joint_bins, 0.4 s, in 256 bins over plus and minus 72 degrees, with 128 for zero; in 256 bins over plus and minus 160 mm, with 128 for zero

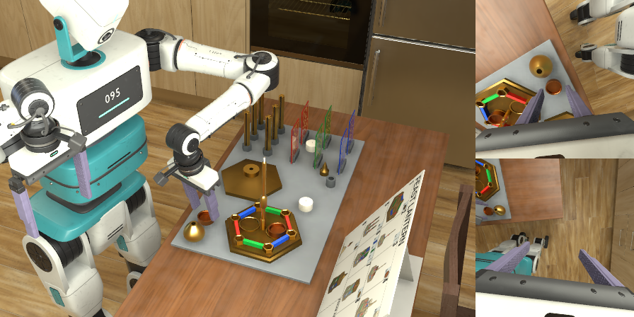R joints 119 71 -75 128 126 -115 66, 274 -291 1167, 0 0 -100, 0 -100 0, 128. L joints 89 19 -99 116 -94 95 1, 338 83 925, 2 22 -97, -99 11 0, 56. Torso joints 402. Base. Camera 1096 -835 1997, -46 65 -61, 82 57 -1

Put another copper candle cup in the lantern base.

128 128 128 128 128 128 128 255 126 128 126 127 125 126 127 111 128 128 128 128
